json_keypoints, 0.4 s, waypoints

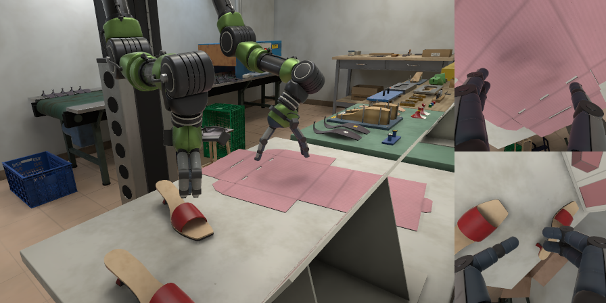R 536 -424 924, 20 -29 -94, 69 -64 34, 34, tips 0 -25 128, 12 25 130, -12 25 130. L 532 -8 878, -1 0 -100, -70 -71 0, 126, tips 0 75 145, 12 -74 147, -12 -74 147. Base. Camera 924 -817 1213, -56 76 -34, 81 58 -4
{"right": {"points": [511.6, -389.6, 1036.0, 517.4, -406.9, 914.4, 554.4, -441.0, 932.8], "thumb": [0.0, -25.3, 128.3], "index": [11.5, 25.4, 130.0], "middle": [-11.5, 25.4, 130.0]}, "left": {"points": [532.4, -7.8, 998.3, 480.5, -60.0, 878.6, 583.0, 44.1, 878.0], "thumb": [0.0, 75.2, 145.4], "index": [11.5, -74.1, 146.5], "middle": [-11.5, -74.1, 146.5]}, "base": [0.0, 0.0, 0.000]}

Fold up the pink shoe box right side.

{"right": {"points": [533.7, -268.4, 1011.7, 534.0, -259.5, 888.8, 553.4, -311.2, 897.9], "thumb": [0.0, -27.3, 129.3], "index": [11.5, 26.5, 130.0], "middle": [-11.5, 26.4, 130.0]}, "left": {"points": [531.4, 19.2, 976.2, 507.9, -50.5, 856.6, 555.0, 87.8, 855.9]}}
